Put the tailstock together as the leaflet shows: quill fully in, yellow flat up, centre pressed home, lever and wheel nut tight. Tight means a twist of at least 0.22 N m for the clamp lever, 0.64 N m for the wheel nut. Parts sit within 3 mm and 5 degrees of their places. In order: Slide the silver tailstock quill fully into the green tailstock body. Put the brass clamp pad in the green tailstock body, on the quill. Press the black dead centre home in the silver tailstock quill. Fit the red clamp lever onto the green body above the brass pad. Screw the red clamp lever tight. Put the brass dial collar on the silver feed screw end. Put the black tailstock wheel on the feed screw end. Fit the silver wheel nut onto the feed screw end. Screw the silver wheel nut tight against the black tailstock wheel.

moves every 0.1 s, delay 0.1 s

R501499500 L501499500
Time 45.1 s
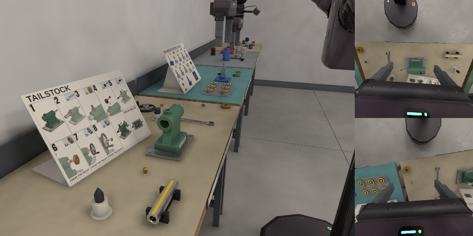C523 R564542572500600500462500408110e633466598 L534527470500600500462500408110e578448409

R502497500 L502497500
R502492500e498492499 L502491500e498492503
R502484499e497484499 L501484500e498483503
R501477499e497479499 L501477499e498478503
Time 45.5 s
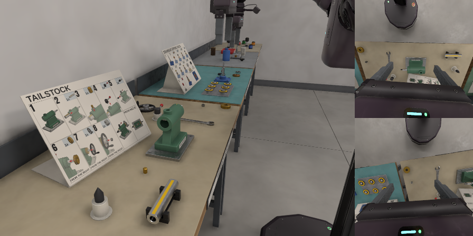C523 R564541572500600500462500408110e633464597 L534525471500600500462500408110e579447409

R502473499e498478498 L502473499e500477504
R502475500e498479498 L502475500e499479504
R501478500e497480498 L502478500e498480504
R501480500e497481499 L501481500e498480503
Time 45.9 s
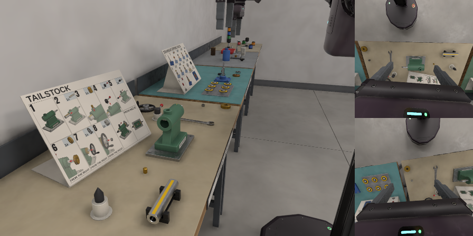C523 R564529572500600500462500408110e633455597 L534513470500600500462500408110e579437409

R501480500e497480499 L501480499e498480503
R501480500e497480499 L501480499e498480503
R501480499e497481499 L502480500e498480503
R502484499e497483500 L502484500e496482502
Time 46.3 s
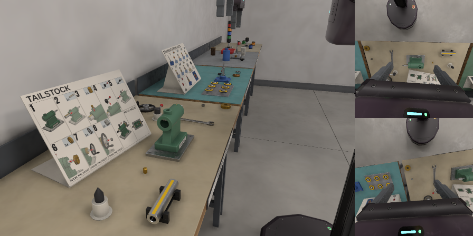C523 R564521572500600500462500408110e633446597 L534506470500600500462500408110e579428409

R502492500e497489500 L502491500e496488502
hold
hold
hold
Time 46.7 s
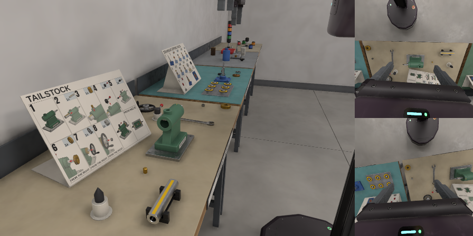C523 R564517572500600500462500408110e633440598 L534502470500600500462500408110e578423409

L501499499
R502498499
B502501501
B506503503
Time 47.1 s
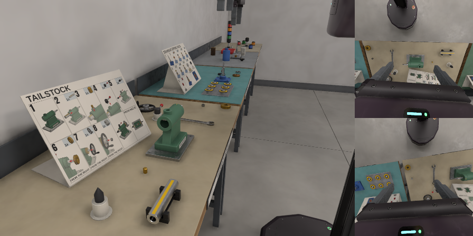C523 R564517572500600500462500408110e633441598 L534502470500600500462500408110e579423409

B511507506
B517510509
B523513512
B528516515
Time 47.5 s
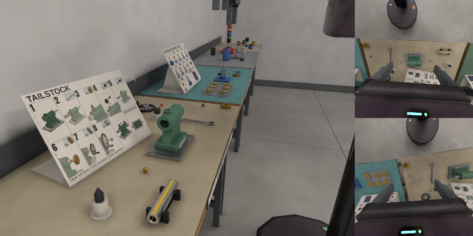C523 R558517570500600500463500407110e625441596 L530501468500600500463500407110e574423407

L499500498 B531518517
B535520518
B538523520
B541525522
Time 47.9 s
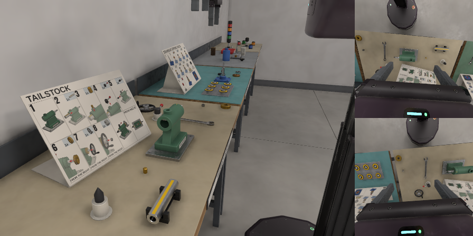C523 R534517561500600500469500405110e604441592 L512502458500600500469500405110e563423401

B544526524
B546527525
B546527525
B547527525
